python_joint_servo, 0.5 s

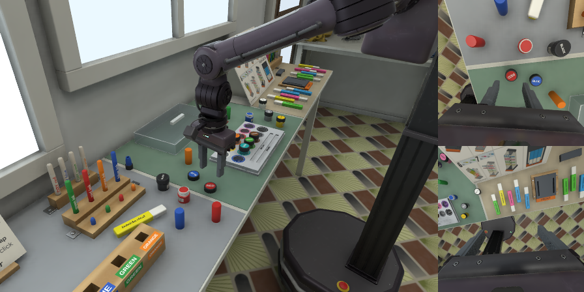R joints 140 42 -121 121 -77 33 156, 405 -178 359, 0 0 -100, 11 -99 0, 110. L joints 92 99 -120 89 -62 0 -8, 289 585 73, 0 -1 -100, 100 2 0, 47. Torso joints 801. Base. Camera -118 1073 529, 53 -67 -52, -77 -64 4
right.servo_j([2.445, 0.741, -2.111, 2.103, -1.343, 0.572, 2.716])
right.gripper.move(0.110)
left.servo_j([1.613, 1.727, -2.092, 1.562, -1.090, 0.004, -0.142])
left.gripper.move(0.047)
torso.move(0.801)
base.move(0.000, 0.000, 0.000)

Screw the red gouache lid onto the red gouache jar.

left.servo_j([1.614, 1.726, -2.104, 1.553, -1.077, 0.001, -0.113])
